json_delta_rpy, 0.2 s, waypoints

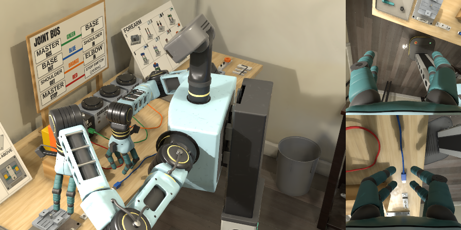R 323 -80 73, 0 -1 -100, -94 35 0, 28, tips 18 -22 131, 19 22 131, -19 22 131, -19 -22 131. L 303 330 312, 0 0 -100, 0 -100 0, 112, tips 19 66 131, 19 -66 131, -19 -66 131, -19 66 131. Base. Camera -185 1251 1221, 20 -81 -55, -97 -25 2

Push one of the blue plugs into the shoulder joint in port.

{"right": {"position": {"x": 4.5, "y": 13.6, "z": -52.2}, "rotation": {"roll": -1.7, "pitch": 0.8, "yaw": 0.5}, "index": {"index_x": 0.0, "index_y": 0.1, "index_z": -0.1}, "middle": {"middle_x": 0.0, "middle_y": 0.3, "middle_z": 0.4}, "ring": {"ring_x": 0.0, "ring_y": -0.2, "ring_z": 0.3}}, "left": {"position": {"x": 0.3, "y": -0.5, "z": 0.1}}, "base": {"forward": 0.5, "left": -0.1, "turn_left": 0.0}}
